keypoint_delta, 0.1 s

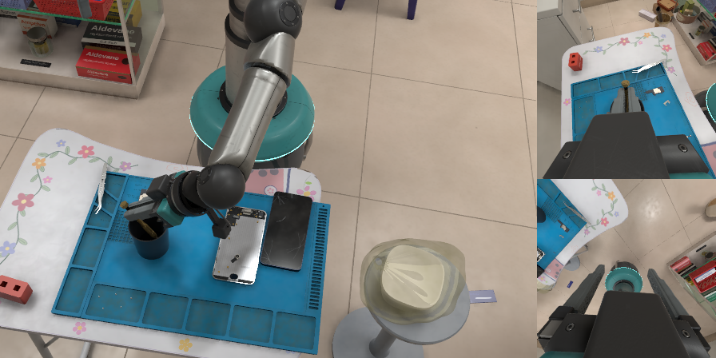R -309 663 845, 0 100 0, -60 0 80, 80. L -182 838 510, -67 71 22, 31 0 95, 6. Camera 1589, 5 82 57, 100 -6 0

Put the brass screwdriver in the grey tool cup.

R500500500 L500500500505499514495500486
